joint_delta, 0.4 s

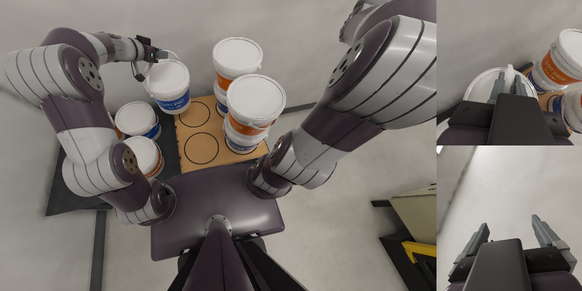R joints 41 -2 4 109 0 -59 86, 426 -500 850, 61 -51 61, 41 -45 -79, 94. L joints 4 21 17 82 -110 -37 86, 636 104 492, 64 -52 -57, -63 -77 0, 21. Torso joints 547. Base. Camera 0 -12 899, 39 -8 -92, -19 -98 0

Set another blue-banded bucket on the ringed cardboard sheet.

L424487574525629559376480 B500500500
